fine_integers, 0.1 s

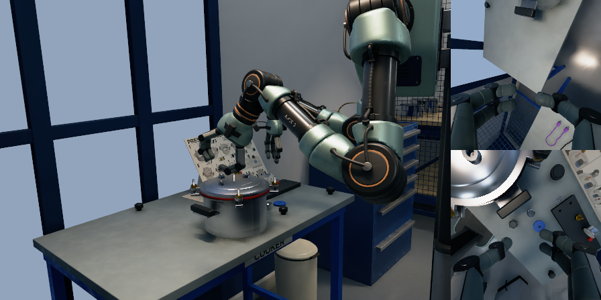R 494 -258 219, 6 -5 -100, 65 -76 8, 41, tips 0 -30 146, 12 28 146, -12 28 147. L 437 282 319, 58 0 -81, -81 0 -58, 25, tips 0 22 130, 12 -20 131, -12 -20 130. Base. Camera -56 1112 556, 47 -86 -20, -88 -48 -4
49383,-25791,21867,28838,10640,589,4077,0,-2954,14568,1151,2837,14645,-1151,2830,14665,43737,28179,31945,-18652,18700,-6007,2483,0,2171,12991,1151,-2042,13052,-1152,-2002,13010,0,0,0

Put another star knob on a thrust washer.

47660,-26783,21395,25521,17233,415,4054,0,-2959,14563,1152,2847,14639,-1152,2772,14661,43753,28190,31936,-18648,18697,-6004,2483,0,2241,12989,1151,-2051,13044,-1152,-2010,13002,11,-10,2
